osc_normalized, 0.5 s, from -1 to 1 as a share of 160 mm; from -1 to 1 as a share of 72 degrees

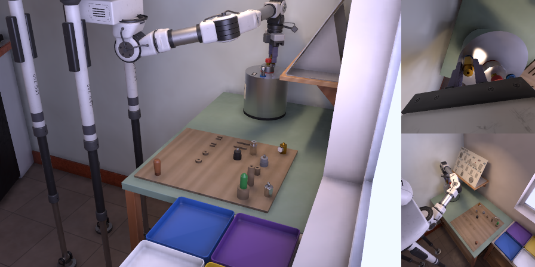R 669 450 226, 0 0 -100, 61 -79 0, 24. Base. Camera 1095 -1257 741, -37 81 -46, 91 41 0

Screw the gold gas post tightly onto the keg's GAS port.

[0.000, 0.007, -0.001, 0.000, 0.000, -0.784, 0.68, 0.000, 0.000, 0.000]
